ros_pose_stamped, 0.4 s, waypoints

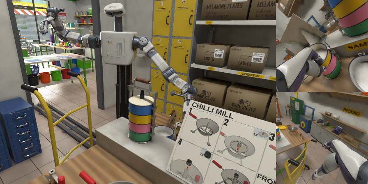R 383 -385 587, 20 36 -91, 98 -4 20, 96, tips 15 -12 123, 21 106 124, 4 106 125, -13 107 122, -28 104 102. L 639 590 134, 30 1 -95, -95 -3 -30, 0, tips 16 -38 124, 20 -51 126, 4 -49 124, -13 -49 121, -27 -55 109. Base. Camera 1531 521 638, -92 -21 -34, -23 97 2
right_pose: {position: {x: 0.3831, y: -0.3851, z: 0.5866}, orientation: {x: -0.693, y: -0.689, z: -0.204, w: 0.060}}
right_gripper: {position: 0.0960}
right_thumb: {thumb_x: 0.0150, thumb_y: -0.0120, thumb_z: 0.1231}
right_index: {index_x: 0.0211, index_y: 0.1057, index_z: 0.1242}
right_middle: {middle_x: 0.0040, middle_y: 0.1062, middle_z: 0.1253}
right_ring: {ring_x: -0.0125, ring_y: 0.1067, ring_z: 0.1216}
right_little: {little_x: -0.0281, little_y: 0.1044, little_z: 0.1022}
left_pose: {position: {x: 0.6390, y: 0.5900, z: 0.1339}, orientation: {x: -0.708, y: 0.689, z: -0.105, w: 0.109}}
left_gripper: {position: 0.0000}
left_thumb: {thumb_x: 0.0164, thumb_y: -0.0377, thumb_z: 0.1235}
left_index: {index_x: 0.0202, index_y: -0.0512, index_z: 0.1255}
left_middle: {middle_x: 0.0045, middle_y: -0.0486, middle_z: 0.1245}
left_ring: {ring_x: -0.0126, ring_y: -0.0490, ring_z: 0.1210}
left_little: {little_x: -0.0273, little_y: -0.0553, little_z: 0.1085}
base: {forward: 0.0000, left: 0.0000, turn_left: 0.000}

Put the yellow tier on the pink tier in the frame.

right_pose: {position: {x: 0.3845, y: -0.3841, z: 0.5862}, orientation: {x: -0.693, y: -0.689, z: -0.203, w: 0.060}}
right_index: {index_x: 0.0211, index_y: 0.1056, index_z: 0.1243}
right_middle: {middle_x: 0.0039, middle_y: 0.1062, middle_z: 0.1253}
right_ring: {ring_x: -0.0126, ring_y: 0.1067, ring_z: 0.1216}
left_pose: {position: {x: 0.6405, y: 0.5907, z: 0.1524}, orientation: {x: -0.709, y: 0.689, z: -0.105, w: 0.107}}
left_thumb: {thumb_x: 0.0163, thumb_y: -0.0565, thumb_z: 0.1156}
left_index: {index_x: 0.0195, index_y: -0.0386, index_z: 0.1201}
left_middle: {middle_x: 0.0044, middle_y: -0.0458, middle_z: 0.1224}
left_ring: {ring_x: -0.0117, ring_y: -0.0471, ring_z: 0.1195}
left_little: {little_x: -0.0275, little_y: -0.0553, little_z: 0.1085}
base: {forward: 0.0000, left: -0.0001, turn_left: 0.000}
